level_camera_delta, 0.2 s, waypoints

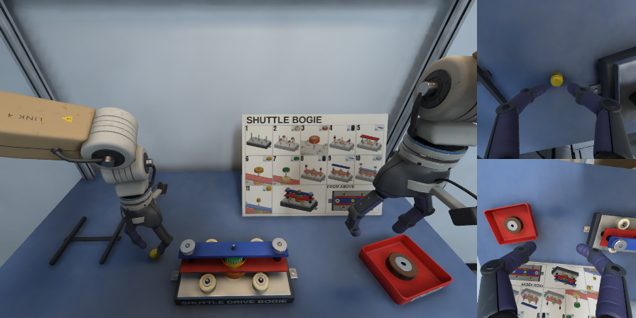R 240 304 218, 0 100 0, -100 0 -7, 60, tips 0 -39 146, 0 38 147. L -211 463 280, -3 100 -8, 96 0 -28, 32, tips 0 24 146, 0 -24 146. Base. Camera 506, 0 59 81, 100 0 0

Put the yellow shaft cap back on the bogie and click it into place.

R501501500500500500499t500500500 L500500500500500500501t500500500i500500500 B500500500
